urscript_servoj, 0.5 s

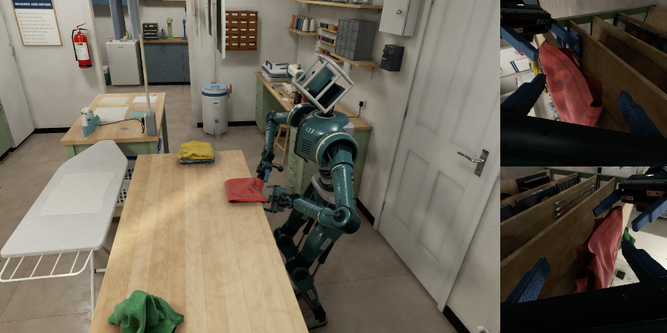R joints 43 69 -95 132 -10 -6 -59, 299 -78 879, 33 84 -42, -22 51 83, 102. L joints 23 64 -71 133 36 -13 -108, 302 57 883, 34 -84 -42, 22 51 -83, 102. Torso joints 411. Base. Camera 675 1443 1790, -18 -87 -46, -98 19 2
servoj([0.7585, 1.2067, -1.6511, 2.3064, -0.1689, -0.0990, -1.0239]) # right
rq_move(19) # right
servoj([0.4044, 1.1123, -1.2412, 2.3163, 0.6249, -0.2337, -1.8835]) # left
rq_move(20) # left
set_torso([0.411])
set_base([0.000, 0.000, 0.0000])

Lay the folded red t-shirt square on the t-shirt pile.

servoj([0.7804, 1.1602, -1.6733, 2.3115, -0.1619, -0.1570, -1.0329]) # right
servoj([0.3815, 1.0601, -1.2128, 2.3131, 0.5876, -0.2818, -1.8637]) # left
